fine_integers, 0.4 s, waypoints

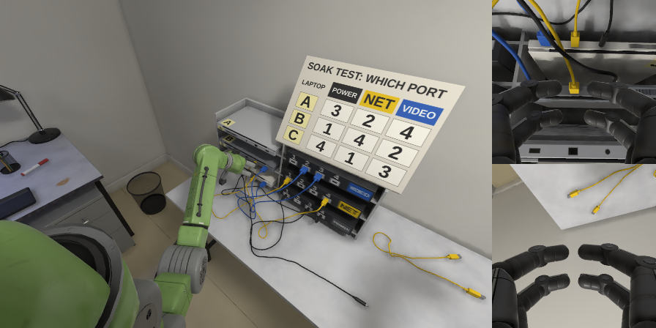R 506 -429 1101, 50 -35 -79, 57 82 0, 8, tips 18 -12 131, 18 12 131, -18 12 130, -18 -13 131. L 703 304 956, 74 -20 -64, 27 96 0, 25, tips 18 20 131, 18 -20 130, -18 -20 131, -18 20 131. Base. Head 25 41. Camera 109 36 1537, 68 32 -66, 42 -91 0
50643,-42891,110083,7539,23825,-2555,845,1841,-1225,13089,1842,1221,13090,-1842,1191,13039,-1842,-1274,13114,70268,30410,95603,3074,22513,-1414,2451,1810,2030,13088,1843,-2021,13050,-1842,-2007,13070,-1842,1978,13099,0,0,0,4345,7214

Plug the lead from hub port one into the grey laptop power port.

50657,-42916,110067,7537,23830,-2562,864,1841,-1223,13096,1842,1267,13041,-1842,1149,13012,-1842,-1269,13122,72415,30016,94929,2995,21911,-1489,2425,1810,2023,13089,1842,-1985,13123,-1842,-1960,13064,-1842,1990,13091,14,1,-7,4325,7215
